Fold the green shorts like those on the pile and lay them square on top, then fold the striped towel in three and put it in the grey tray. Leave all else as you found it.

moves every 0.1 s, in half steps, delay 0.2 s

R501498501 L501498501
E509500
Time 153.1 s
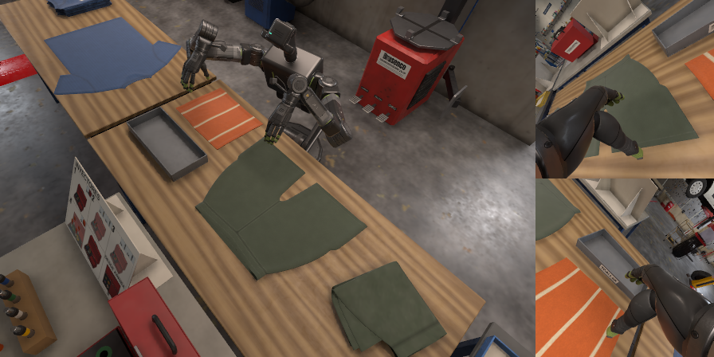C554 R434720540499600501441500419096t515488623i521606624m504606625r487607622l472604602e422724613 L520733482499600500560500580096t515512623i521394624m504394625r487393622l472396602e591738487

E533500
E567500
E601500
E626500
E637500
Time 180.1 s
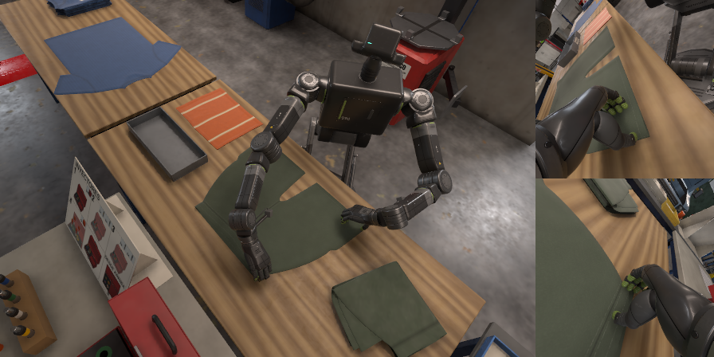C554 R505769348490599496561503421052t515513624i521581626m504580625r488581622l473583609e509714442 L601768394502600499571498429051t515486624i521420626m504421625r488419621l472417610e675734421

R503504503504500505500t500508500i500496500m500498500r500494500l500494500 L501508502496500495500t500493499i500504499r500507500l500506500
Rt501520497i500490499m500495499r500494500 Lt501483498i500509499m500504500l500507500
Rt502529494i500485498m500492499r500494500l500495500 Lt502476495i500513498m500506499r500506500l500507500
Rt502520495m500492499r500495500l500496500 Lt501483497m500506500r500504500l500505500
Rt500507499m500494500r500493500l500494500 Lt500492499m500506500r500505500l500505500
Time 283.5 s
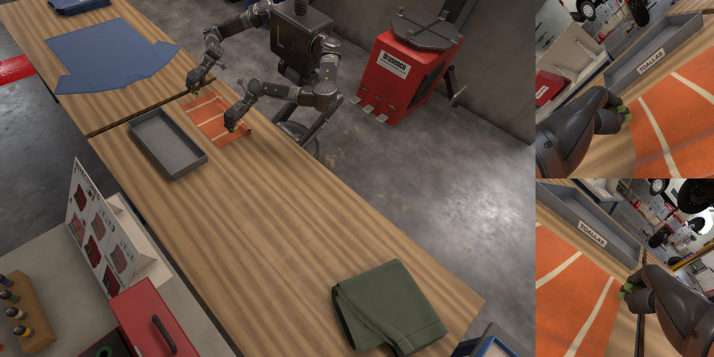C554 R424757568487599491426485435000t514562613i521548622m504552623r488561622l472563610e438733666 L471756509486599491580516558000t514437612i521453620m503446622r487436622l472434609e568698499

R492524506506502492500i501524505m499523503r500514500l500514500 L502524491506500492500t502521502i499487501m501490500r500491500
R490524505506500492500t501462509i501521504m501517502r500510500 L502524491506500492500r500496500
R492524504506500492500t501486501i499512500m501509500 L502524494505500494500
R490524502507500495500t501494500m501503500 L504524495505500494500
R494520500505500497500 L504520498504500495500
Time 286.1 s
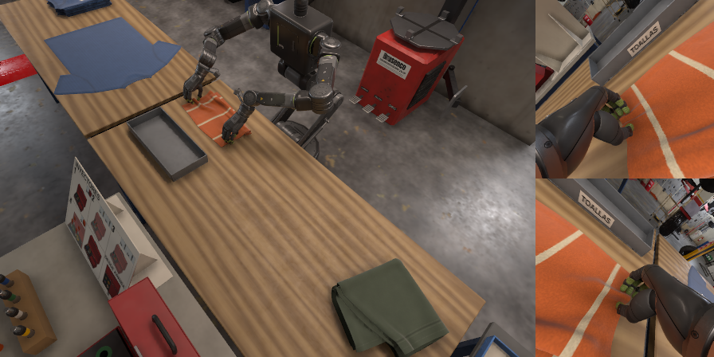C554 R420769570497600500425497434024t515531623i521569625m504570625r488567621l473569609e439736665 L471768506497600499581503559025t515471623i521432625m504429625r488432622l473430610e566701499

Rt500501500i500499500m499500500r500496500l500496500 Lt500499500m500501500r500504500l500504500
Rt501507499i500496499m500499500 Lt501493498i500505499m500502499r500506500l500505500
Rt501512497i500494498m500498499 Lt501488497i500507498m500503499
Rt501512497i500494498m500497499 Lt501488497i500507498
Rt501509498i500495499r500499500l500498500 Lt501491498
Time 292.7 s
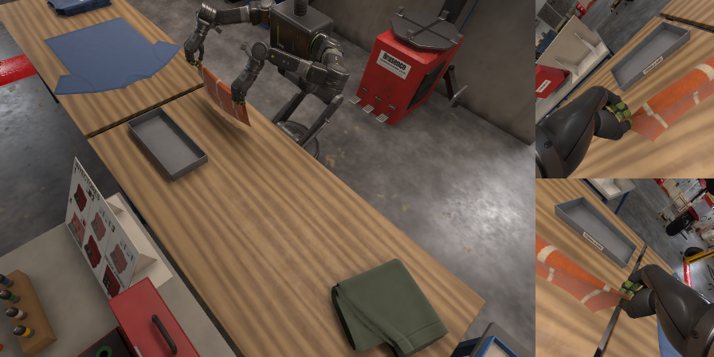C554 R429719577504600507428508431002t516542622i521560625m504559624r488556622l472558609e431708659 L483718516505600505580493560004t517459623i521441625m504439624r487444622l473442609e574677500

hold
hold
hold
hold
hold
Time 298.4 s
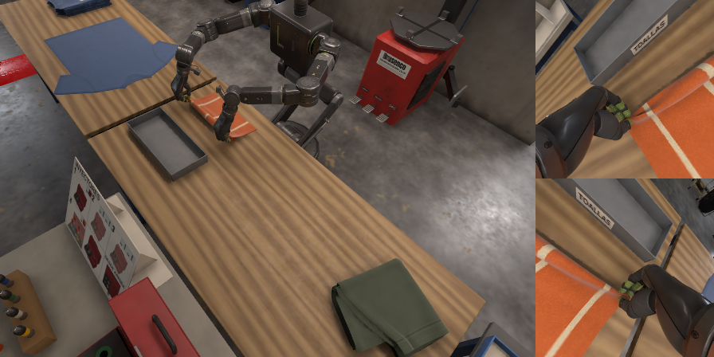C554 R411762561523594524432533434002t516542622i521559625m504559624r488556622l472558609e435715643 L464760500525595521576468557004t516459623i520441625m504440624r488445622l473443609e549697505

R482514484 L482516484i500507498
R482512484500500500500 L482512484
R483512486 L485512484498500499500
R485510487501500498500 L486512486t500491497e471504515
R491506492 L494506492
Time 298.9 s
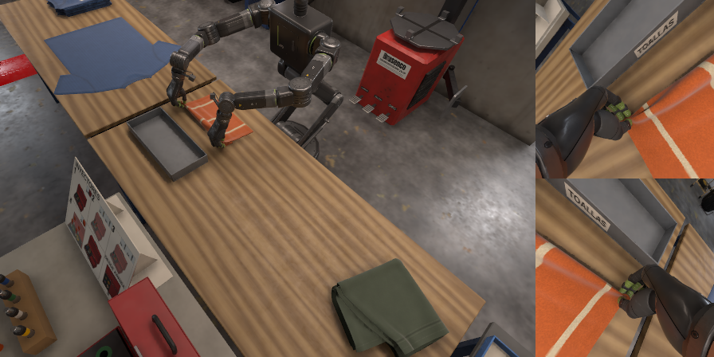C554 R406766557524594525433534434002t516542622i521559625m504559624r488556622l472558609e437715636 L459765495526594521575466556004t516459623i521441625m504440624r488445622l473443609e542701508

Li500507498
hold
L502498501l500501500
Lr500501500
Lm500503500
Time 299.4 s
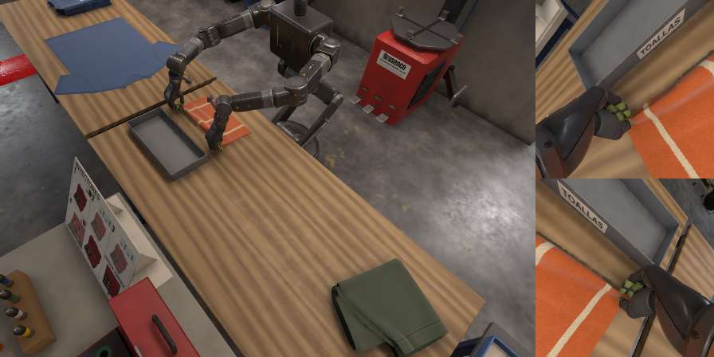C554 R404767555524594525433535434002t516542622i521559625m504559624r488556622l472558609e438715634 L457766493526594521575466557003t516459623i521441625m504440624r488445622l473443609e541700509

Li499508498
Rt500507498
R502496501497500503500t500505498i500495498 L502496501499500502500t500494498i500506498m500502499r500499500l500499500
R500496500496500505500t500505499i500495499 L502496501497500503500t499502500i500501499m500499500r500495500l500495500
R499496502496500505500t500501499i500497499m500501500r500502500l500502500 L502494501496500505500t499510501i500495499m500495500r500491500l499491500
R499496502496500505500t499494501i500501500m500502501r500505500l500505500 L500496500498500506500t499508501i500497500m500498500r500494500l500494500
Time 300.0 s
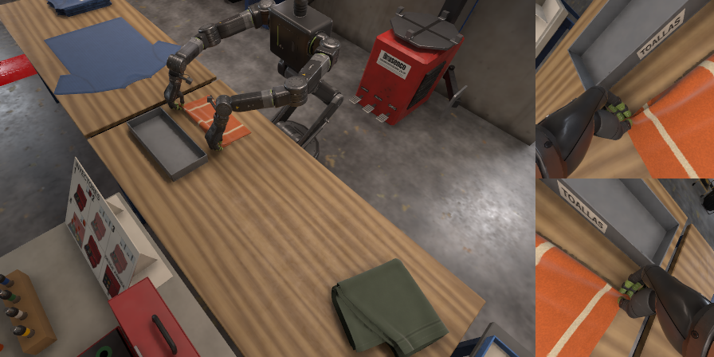C554 R404767555523594524433533434002t516542622i521559625m504559624r488556622l472558609e438716635 L457766493526594520576467557003t516460623i521442626m504441625r488445622l473443609e541700509

R499494502496500505500t499485501i500508500m500508501r500509500l499511500 L500496500498500506500t499513501i500491500m500494500r500492500l500492500
R500494500496500505500t499490502i500503500m500502501r500506500l500505500 L500496500496500505500t500505500i500497500m500498500r500497500l500497500
R500496500496500505500t499488501i500507500m500506500r500508500l501508500 L500494500496500505500t500508500i500493500m500493500r500492500l500492500
R500496500496500505500t500496500i500502500m500502500r500504500l501503500 L502494501496498505500t500501500i500498500m500498500r500497500l500497500
R500496500495500503500t500492500i500508500m500508500r500508500l501508500 L500496500496498505500t500506500i500493500m500493500r500492500l500493500
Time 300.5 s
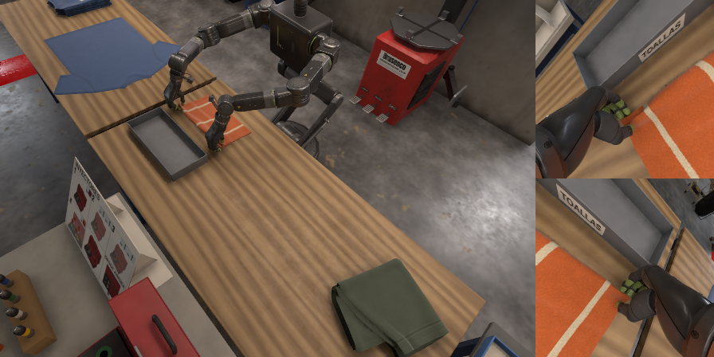C554 R403767555519596521431529433019t515530624i521564625m504564625r488564622l472566609e437716637 L456766493522596518577472558022t515472624i521435625m504435625r487435622l472433609e543700508

R500492500495500503500t500498500i500502500m500502500r500502500l500502500 L500492500496500505500t500502500i500497500m500497500r500497500l500498500
R502478501495500506500t500494500i500506500m500507500r500506500l500506500 L500478500496500505500t500508500i500492500m500492500r500493500l500493500
R503460500495500506500t500498500i500502500m500502500r500502500l500502500 L500460500495500506500t500502500i500498500m500498500r500498500l500498500
R504454501494500508500t500492500i500508500m500508500r500508500l500508500 L500456500494500508500t500507500i500493500m500493500r500493500l500493500
R503460503491500508500t500497500i500502500m500502500r500502500l500502500 L503462503492500509500t500502500i500498500m500498500r500498500l500498500
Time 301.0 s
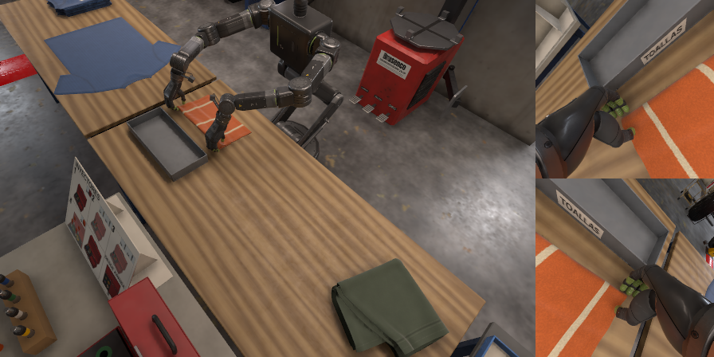C554 R403764554515597517430523432033t515523624i521571625m504571625r488571622l472574610e436716640 L456763492517597514578477559037t515479624i521427625m504427625r487426622l472425610e545698506

R508474506491500508500t500493500i500507500m500507500r500507500l500507500 L509474508491500511500t500507500i500493500m500493500r500493500l500493500
R515486513491500508500t500498500i500502500m500502500r500502500l500502500 L517484514491500511500t500502500i500498500m500498500r500499500l500498500
R529494522491500511500t500494500i500506500m500506500r500506500l500506500e491506545 L527492523492500512500t500505500i500495500m500495500r500495500l500495500
R540494526490500512500t500498500i500502500m500502500r500502500l500502499 L537494531492500512500t500502500i500499500m500499500r500498500l501498500
R552496531489500509500t500495500i500504500m500504500r500504500l500504499 L544494537491500511500t500504500i500497500m500497500r500497500l501497500e550490485
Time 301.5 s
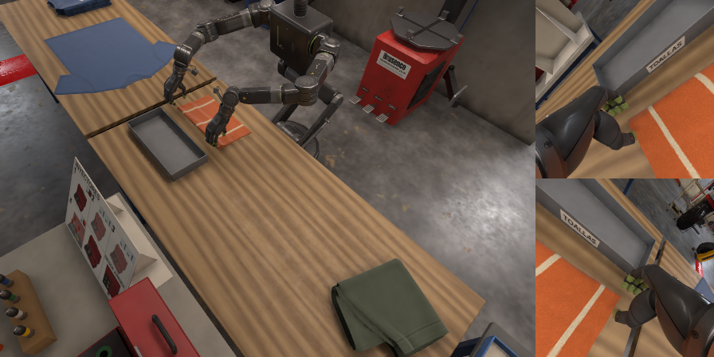C554 R405757555508599510429512431047t515516624i521578625m504578625r488578622l472581610e434716648 L458756494509599507579489560049t515485624i521421625m504421625r487421622l472419610e553695503

R557498532491500508500t501498500i500502500m500501500r500502500l500502500 L548496543492500509500e549492486
R557498532491500508500t501497500i500503500m500502500r500503500l500503500 L549496544492500509500i500498500r500498500l500499500e547496488
R554500530494500508500l500501500 L544498540494500508500
R536498520t500499500i500501500 L529498525
L511498509
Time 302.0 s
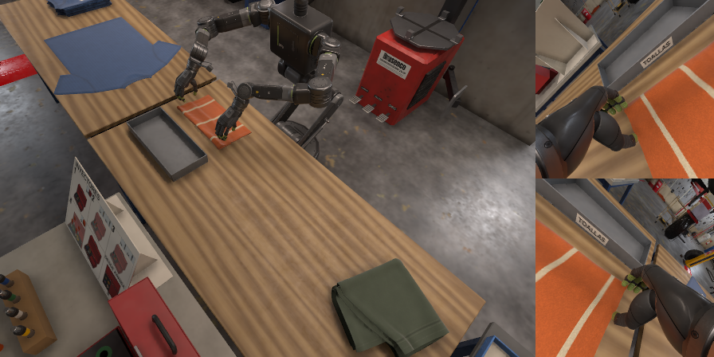C554 R418757563498600500428499430056t515512624i521582625m503582625r488583622l472585609e433719661 L469755504499600500579501561056t515489624i521418625m504418625r487417622l473415610e566694499

hold
hold
R500508503t500501500i500499500r500498500l500498500 L503508503t500498500i500501500r500502500l500501500
R500516506499500502500t500506500i500497500m501499500r500496500l500496500 L505518504499500502500t500497500i500503500m500503500r500503500
R501524508499502502500t500503500m501498500r500498500l500497500 L506526502t501496500i500502500m500501500r500503500l500503500
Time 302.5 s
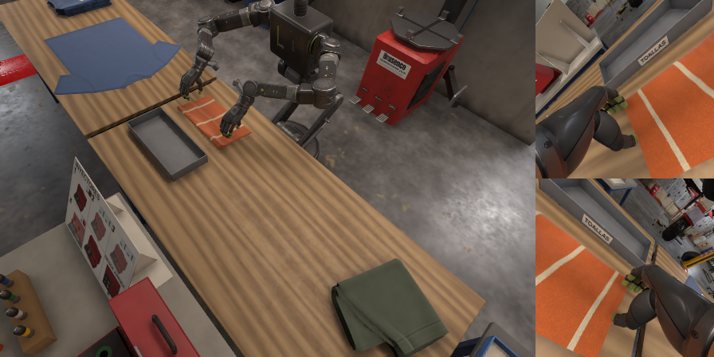C554 R420757564497600500428498430057t515511624i521583625m503582625r488584622l472585609e433720661 L471756505498600499579502561056t515489624i521417625m504418625r487417622l473415610e567694499

R502526507t500503500m500499500r500496500l500496500 L506526502t501492500i500504500m500502500r500504500l500504500
R503526505t500507500i500496500m500497500l500498500 L509528502499498502500t500497500i500503500m500503500l500503500
R502528507499502502500t500503500i500495500m500496500r500496500l500497500 L507528504t500497500m500502500r500504500l500504500
R502526507m500495500 L506526502i500502500r500502500l500500499
R502522504t500502500i500499500m500499500r500498500 L503522503i500501500r500502500l500502500
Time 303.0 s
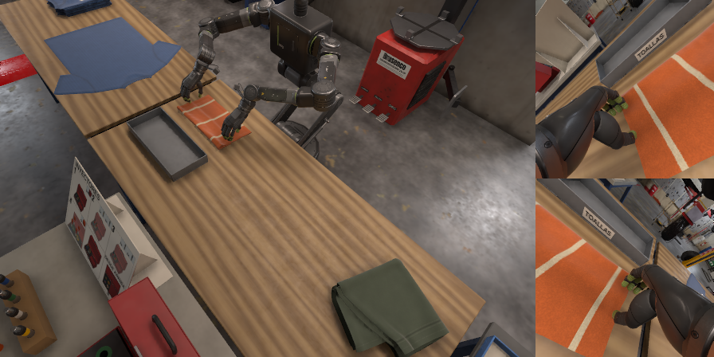C554 R420764565497600500428497431047t515517624i521579625m504580625r488579622l472580609e434723663 L473763506497600498579504561046t515482624i521422625m504421625r487422622l473420610e567698499

R500516503t500507499i500497500m500499500 L503516503t500494500i500504500m500502500
R500512503t500501500i500499500r500497500l500497500 L502510501t499500500i500501500m501500500r500502500l500502500
R502508501t500498500i499500500m500498500r500499500l500499500 L503508500t500495500i500503500m500502500r500504500l500505500
R502508501t500498500i500499500m500498500r500498500l500498500 L503508500t500501500m500503500r500502500l500501500e500500500
Rt500502500m500499500r500496500l500496500 L502508501500498500500t500498500i500501500m500501500r500503500l500503500e497498500
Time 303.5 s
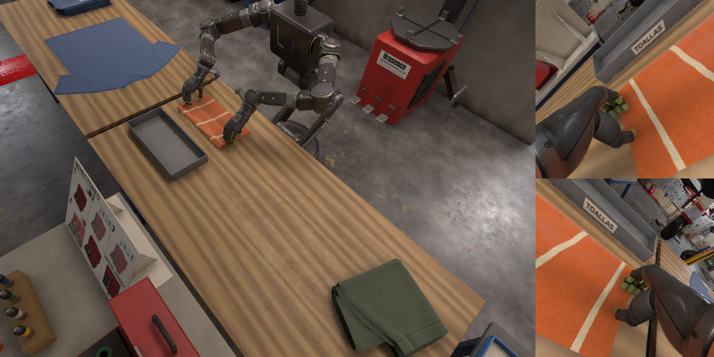C554 R420769566496600499427496432039t515522624i521575625m504577625r488575622l472577609e435725664 L473768506497600498579504561041t515480624i521425625m504422625r487424622l473423609e567701499

R500506503t500508499i500496500m500499500 L502506501500498500500t500493499i500504500m500502500r500503500l500502500
Rt501513498i500493499m500497500 Lt501487497i500507499m500503499
Rt501513498i500492499r500498500l500498500 Lt501486497i500508499l500502500
R502504504t501510498i500493499m500496500r500498500l500498500 L504506501t501490498i500507499m500504500r500502500l500503500
R503504505500500500500t500506498i500494499m500496499r500497500l500497500 Lt500494499i500506499m500504500r500503500l500503500
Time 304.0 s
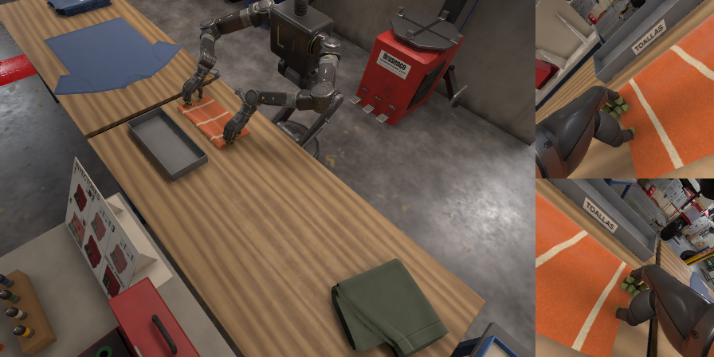C554 R420769566496600498427496432029t516529623i521572625m504575625r488571622l472573609e435726664 L473768506496600497578505562029t515471623i521428625m504425624r487429622l472426609e567700499

Rt500505499i500494499m500496499r500496500l501496500 Ll500503500
Rm500496500 Lt500497499i500505499m500503500r500503500l500503500
Rl500497500 L503504503500500500500t500497499i500505499m500503500r500503500l500503500
Rt500502500i500496500m500498501r500498500l500498500 Lt500497500
Rt500502500i500496500m500498500r500497500l500497500 Ll500502500
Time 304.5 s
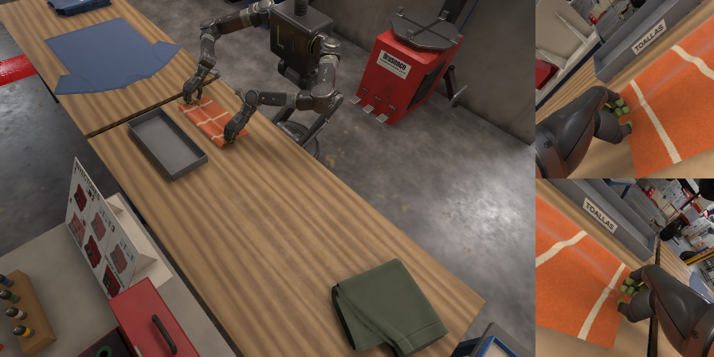C554 R420769566495600498427495432014t517538621i521565624m504569624r488566622l473569609e435726665 L473768506495600497578505562016t516463621i521434624m504430624r487433622l472431609e567701499

Rt500503500i500496500m500498500 L504502501t500498500i499503500m500501500r500502500
Ri499495499m500497500r500497500l500497500 Lt500498500i499503500m500502501l500502500
Rt500503499 Li500504500r500502500l500502500
Rt500503499i500495499m500497500r500498500l500498500 L504504501t500498500m500502501r500502500
Rt500503499r500498500l500498500 Lt500497500i500504500m500502500r500502500l500502500
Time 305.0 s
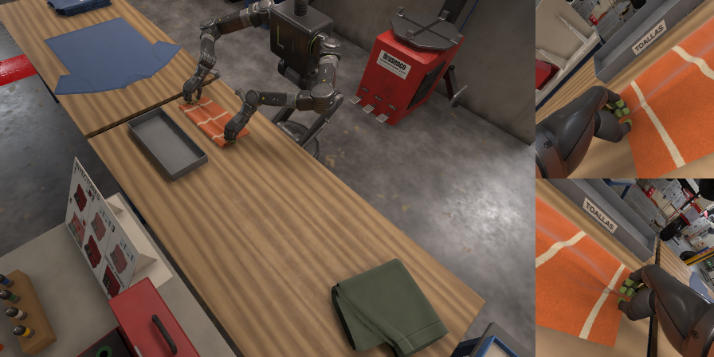C554 R420769566495600498427495432008t517541621i521562624m504565624r488562622l472564609e435726665 L473768506495600497578506562008t516459621i521438624m504434624r488436622l472434609e567701499

R503506503i500496499 Lm500502500r500502500l500503500
Rt500503499i500496499m500498500 Lt500497499i500504499m500502500r500502500
R503506503500500500500r500499500l500499500 Lt500497499i500505499m500503500r500503500l500503500
Rt500504499
Rr500499500l500499500 Lt500497499
Lt500496499m500502500r500501500l501501500
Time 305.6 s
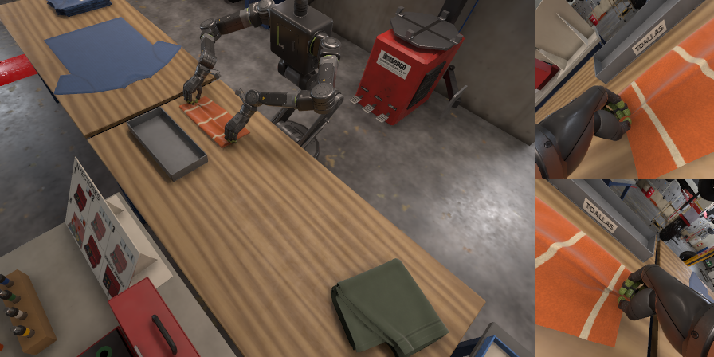C554 R420769566495600497427494432005t517542621i521560624m504563624r488560622l472562609e435726665 L473768506495600497578506562004t516457621i521440624m504438624r488441622l472439609e567701499

Ri499496499r500499500l500499500 Li499505499r500501500
Rm500498500 Ll500501500
Lt500495499r500501500l500501500
Rt500504499 Lt500495498m500502500r500501500l500501500
Ri500495499 Li500506498l500501500
Rr500499500 Lt500494498r500501500l500501500
R500502503l500499500 L503502500r500501500
R499494502t500505499m500498500e497490497 L501494498
R497488500i500495499r500499500 L500488497m500502500r500501500l500501500
R498482499l500499500 L498482496
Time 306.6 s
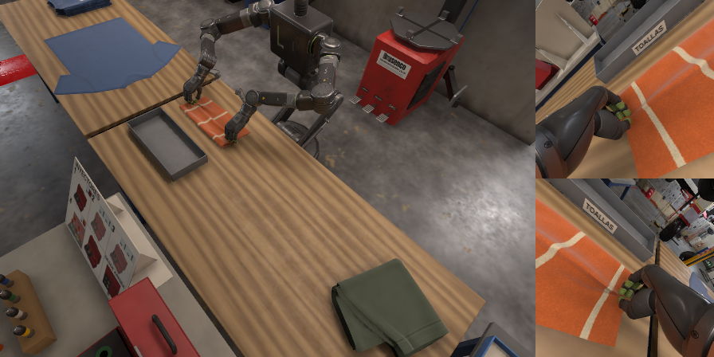C554 R420769566495600497427495432003t516542622i521559624m504561624r488558622l472560609e435725665 L473768506495600497578505562002t516457622i521441625m504440624r488443622l472441609e567700499

R497480497t500505498i500495499m500498500r500498500l500498500 L497480497
R498478496m500498500 L497478497
R497480497r500498500l500498500 L495478496i500507498
R497480497t501504499i500496499m500498500 L495478496
R497484497t499494503i500500501m500498501r500496500l500496500 L497484497r500501500
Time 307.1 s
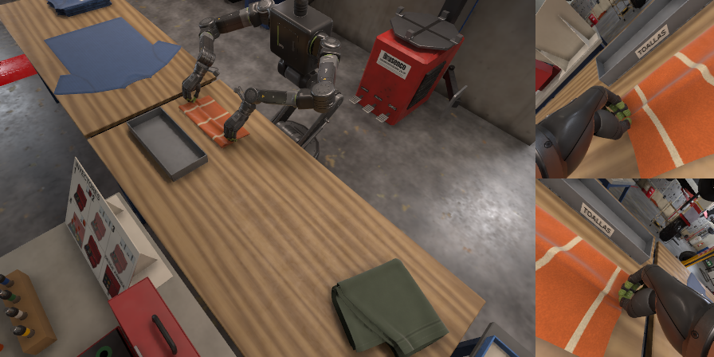C554 R419764565495600498427495432000t516546621i521556624m504559624r488556622l472558609e434723664 L472763504495600497578505562002t516457622i521441625m504440624r488444622l472442609e567698499

Rt499495503i500499501m500498501r500495500l500495500 Ll500501500
Rt500497503i500498501m500497501 Lt500493497
R502498501t500501501i500496500m500496500
Ri500495500m500496500
Rt500493500i500505500m500504500r500508500l501507500
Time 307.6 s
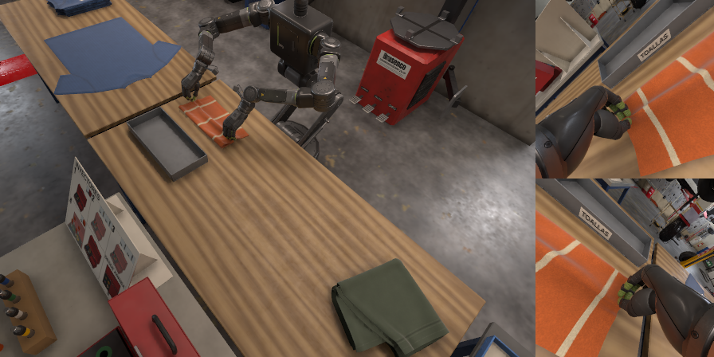C554 R419763565495600498427495432000t515541624i521554625m504555625r488551622l472553609e434722663 L471762504495600497578505562002t516457622i521441625m504440624r488445622l472443609e567697499

R502502504502500501500 L503500503
R504506508t500495500i500505500m500504500l500506500 L506502502
R504508508504500501500t500493500i500507500m500506500r500508500l500508500 L506504502
R505506507t500496500i500504500m500504500r500505500l500506500 L503504503
R506504505502500501500t500491500i500509500m500509500r500509500l500509500 L502504504
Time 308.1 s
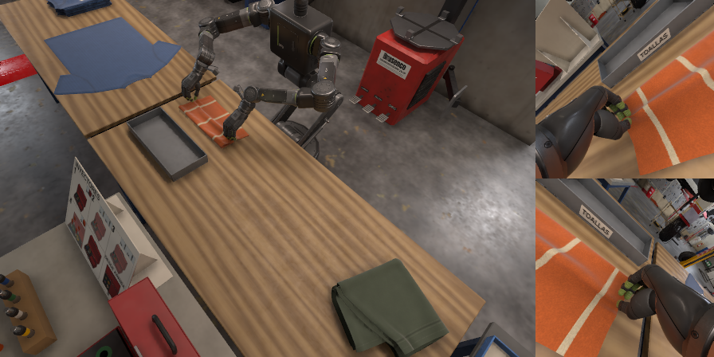C554 R419764566495600499427496432009t515535624i521559626m504559625r488559622l472560609e434723663 L472762504495600497578505562002t516457622i521441625m504440624r488445622l472443609e567698499

R505506507502500501500t500497500i500503500m500503500r500502500l500503500 L503502503
R504506508503500503500t500493500i500507500m500507500r500506500l500507500 L503502503
R504506508t500497500i500502500m500502500r500502500l500503500 L503502503
R505506507503500500500t500492500i500508500m500508500r500508500l500508500 L503504503
R503508505503500500500t500489500i500511500m500511500r500512500l500511500
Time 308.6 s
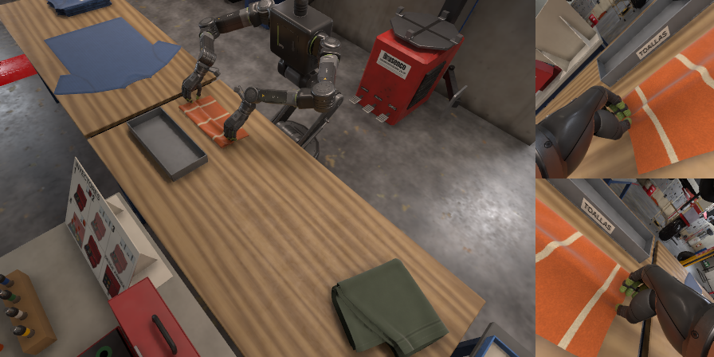C554 R420766567493600502427496431027t515526624i521568625m504568625r488568622l472571609e434723664 L472763504496600497578505562002t516457622i521441625m504440624r488445622l472443609e567699499

R503510503t500490500
R502510501
R502510501l500502500
R502508501
Ri500501500
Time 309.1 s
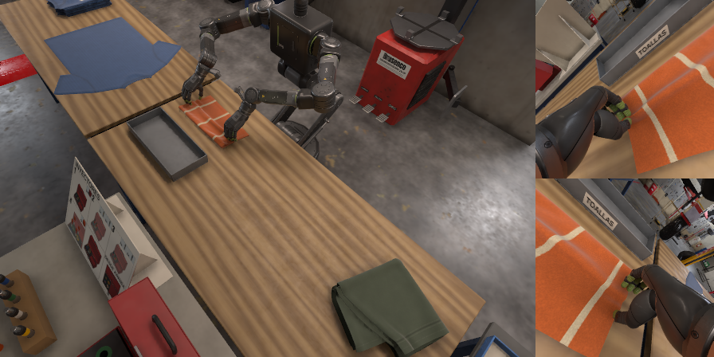C554 R420768568493600503427497431049t514515624i521578625m504579625r488580622l472581609e435724664 L472764504496600497578505562002t516457622i521441625m504440624r488445622l472443609e568699499

Rt501499500
Rt501501500i500499500m500499500r500498500l500498500
Rt501505500i500497500r500493500l500493500
Rt501511499i500495500m500498500l500494500 L500498503
R500502503t501515498i500493499m500497500
Rt501510499m500497500r500497500l500497500
Rt500503500m500497500r500497500l500496500 L502498501
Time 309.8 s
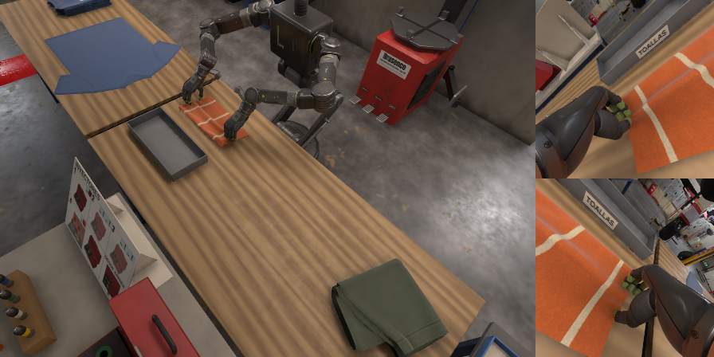C554 R420769568493600503427497431041t515521624i521576625m504577625r488574622l472576609e435725664 L472764505495600497578505562002t516457622i521441625m504440624r488445622l472443609e567699499

Ri500497500m500497500r500496500l500496500
Rt499497500i500499500m500499500r500499500l500499500
Rt499494501i500501501r500503500l500503500
Rt499491501i500503501m500502501r500506500l500506500
Rt500492501
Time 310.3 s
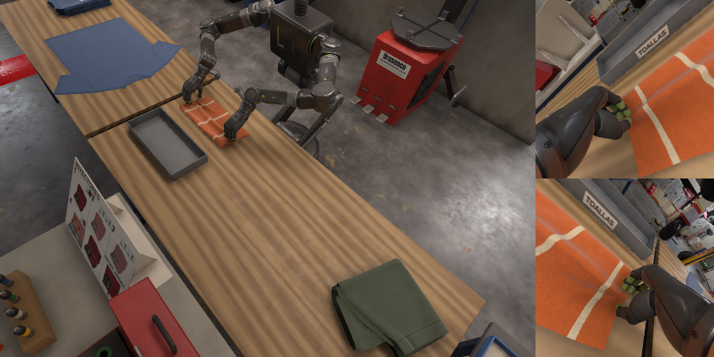C554 R420769568493600503427497431032t515527623i521572625m504574625r488570622l472572609e435725664 L472764505495600497578505562002t516457622i521441625m504440624r488445622l472443609e567699499

R502502501t500493500i500503500
Rt500495500i500503500m499502500
Ri500503500
Rt500501500i500501500m499500500r500498500l500498500
Rt501506500i500498500m500498500r500494500l500494500
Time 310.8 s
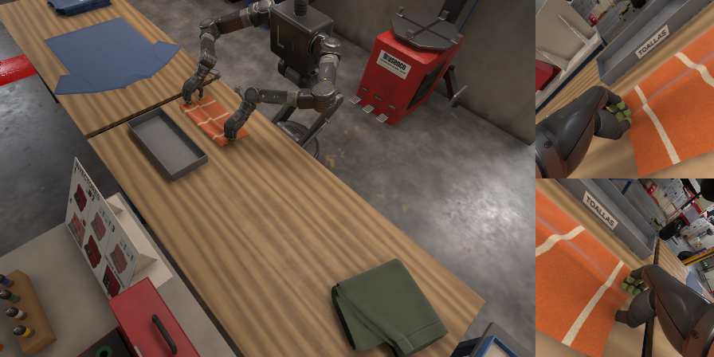C554 R420769568493600503427497431043t515517624i521575625m504575625r488576622l472578609e435725664 L472764505495600497578505562002t516457622i521441625m504440624r488445622l472443609e567699499

Rt501512499i500495500m500497500r500494500
Rt501515497i500493499m501496499
Rt501513497i500492499m500496499r500497500l501497500
Rt501509498i500493499m500495499r500497500l500497500
Ri500495499r500497500l500496500
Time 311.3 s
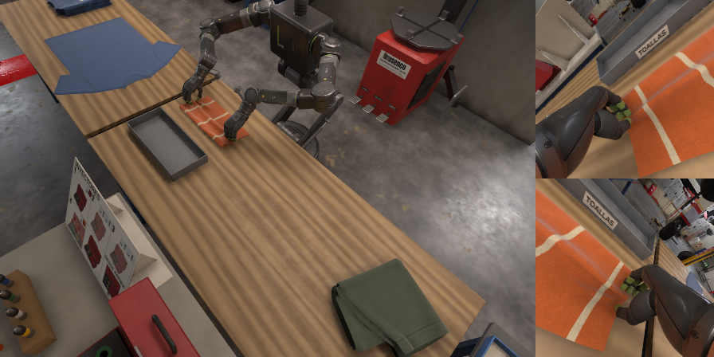C554 R420769568493600503427497431025t516531622i521569625m504571624r488569622l472572609e435725664 L472764505496600497578505562002t516457622i521441625m504440624r488445622l472443609e567699499

Rt500504500i500495499m500497500r500497500
Ri500495500m500497501r500497500l500497500
Rt500503500r500497500l500497500
Rt500504499i500495499m500497500r500497500l500497500
Rt500505499i500495499m500496500r500496500l500496500
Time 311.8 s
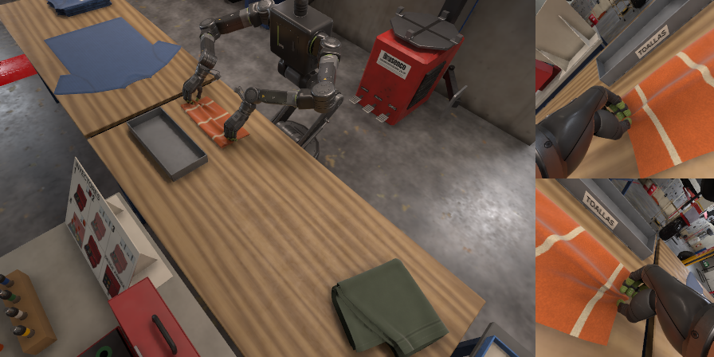C554 R420769568493600503427497431014t516536622i521564625m504566624r488565622l472567609e435725664 L472764505495600497578505562002t516457622i521441625m504440624r488445622l472443609e567699499

Rt500503499
Rt499500500i500497500m500498500r500497500
Rt499498501i500498500r500498500l501498500
Rt499497501i500499500
Rt499496501r500499500
Rt499497501i500500501r500499500l500499500
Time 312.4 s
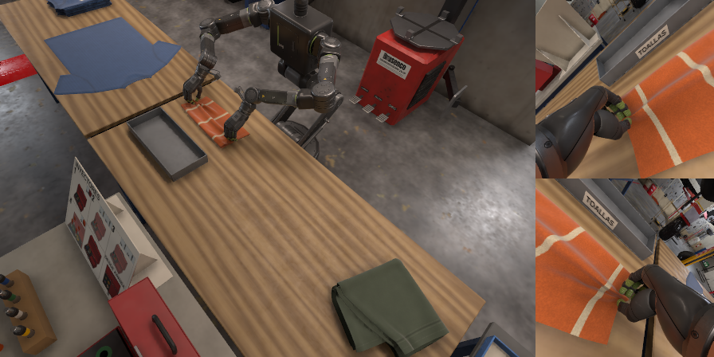C554 R420769568493600503427497431013t516535622i521562624m504563624r488560622l473561609e435725664 L472764505495600497578505562002t516457622i521441625m504440624r488445622l472443609e567699499

Rt499497502i500501501m500500501
Rt500497501m500501501
Rt500498501m500500501r500499500l500499500
Rt500499500i500499500m500499500r500498500l500498500
Ri500499500r500499500l500499500
R502504501500500500500r500503500l500503500
Rt500501500r500501500l500501500
R503504503t501507498i500497499m500499499r500499500l500499500
R505504504499500502500t501512497i500495498m500498499
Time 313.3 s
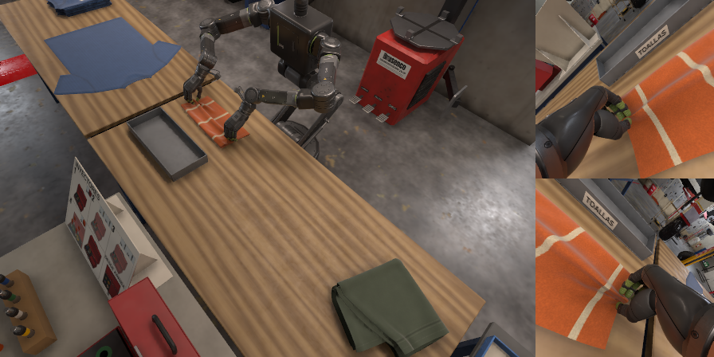C554 R420769567493600502427496432016t515531624i521561625m504562625r488559622l472561609e435725664 L472764505495600497578505562002t516457622i521441625m504440624r488445622l472443609e567699499

Rt501513496i500494498m500497499
R503504503
Ri500495499
Rt501507498
hold
Rt501508498i500494499m500498500r500499500l500499500
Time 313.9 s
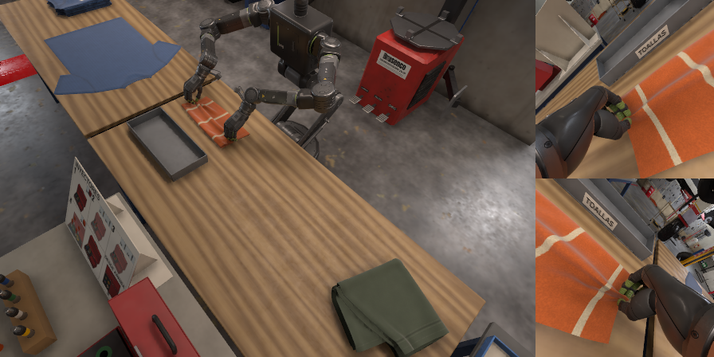C554 R420769567492600501427495432007t516538623i521559625m504560624r488557622l472559609e435725664 L472764505495600497578505562002t516457622i521441625m504440624r488445622l472443609e567699499

Rm500497500
Ri500494498
Rt501509497i500493498m500496499r500498500l500498500
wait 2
R499500502t501510497 L500496500
R496494499 L498492499
R495488496 L497490497
R495482496i499493498m500497499r500499500l500499500 L497488497
R495480496 L498488499
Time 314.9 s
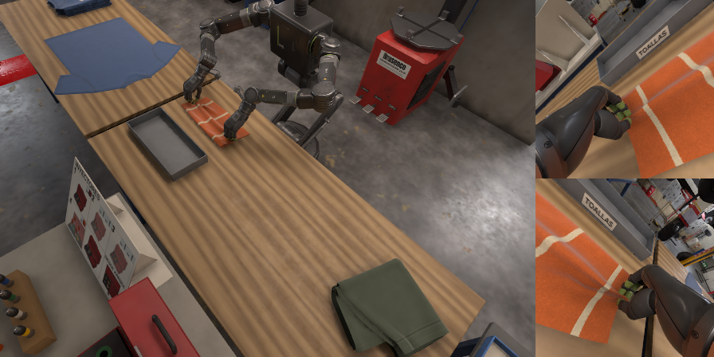C554 R419768567492600502427495432006t516538623i521559625m504559624r488555622l472556609e435725664 L472763504495600497578505562002t516457622i521441625m504440624r488445622l472443609e567699499

R495480496t500510496 L498488499
R495480496t501511496 L498492499
R495480496e495486493 L497492497
R495482496i500492497 L498492499
R494482498 L498490499
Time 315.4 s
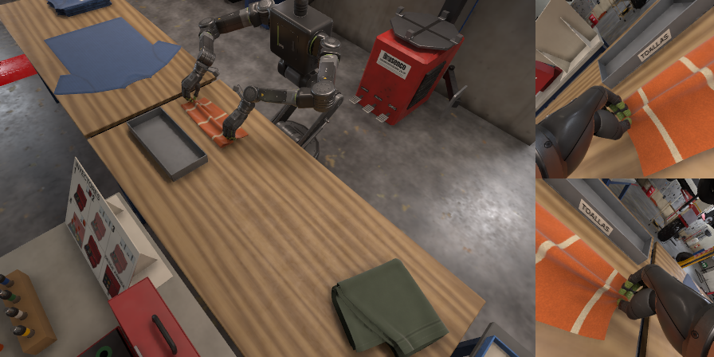C554 R418763566492600502427495431005t516538623i520559625m504558625r488554622l472556609e434722662 L471761503495600497578505562002t516457622i521441625m504440624r488445622l472443609e567698499

R496486499
R498490499
hold
R502498501
hold
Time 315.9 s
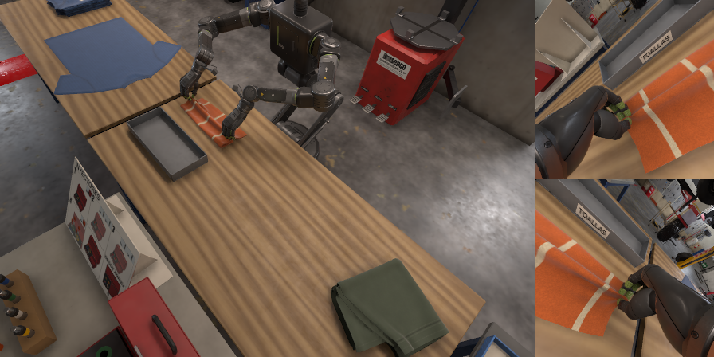C554 R417761565492600502427495432005t516538623i521559625m504558624r488554622l472556609e433721661 L470760503495600497578505562002t516457622i521441625m504440624r488445622l472443609e567697499

R498492499499500502500 L498492499499500502500e497490500
R494482495 L495482496
R489474491499500502500 L491474492499500502500
R489472491499500502500 L491472489499500502500t500493498
R488470490497500503500 L489470488497500503500
R488468490 L488468490
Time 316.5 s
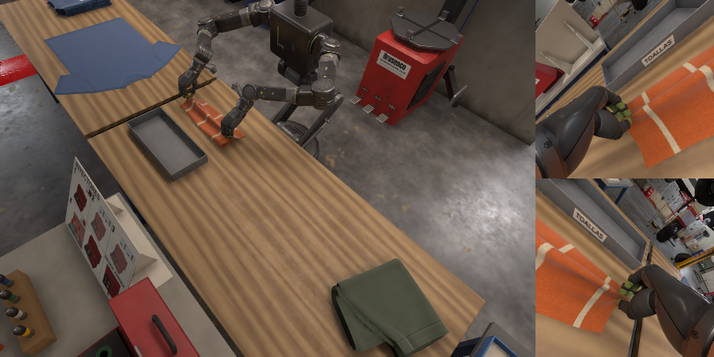C554 R415757563491600501427494432005t516538623i521559625m504558625r488554622l472556609e433719660 L469756501495600497578506562002t516457622i521441625m504440624r488445622l472443609e566695499

R486468488497500503500 L485468490499500502500m500502499
R485466490 L483466489497500503500i499508498
R485466487497500503500 L485466487
R486468486497500503500 L486468486496500505500r500501500
R488470487496498505500 L486470486496500505500t500492497l500501500
